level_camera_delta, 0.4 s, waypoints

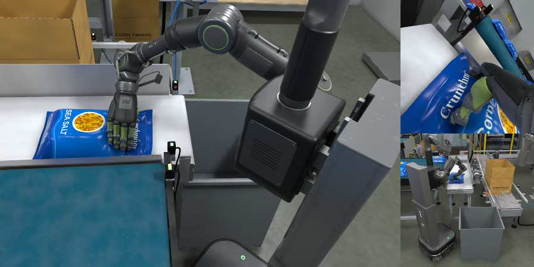R -154 711 709, -11 99 -4, 6 -4 -100, 83, tips 15 -15 107, 24 95 111, 7 98 114, -11 97 110, -29 92 94. Camera 1570, 6 69 72, 100 -8 0

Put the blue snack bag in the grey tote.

R501507502500500499450t502543504i499476502m500482499r500493502l501491503
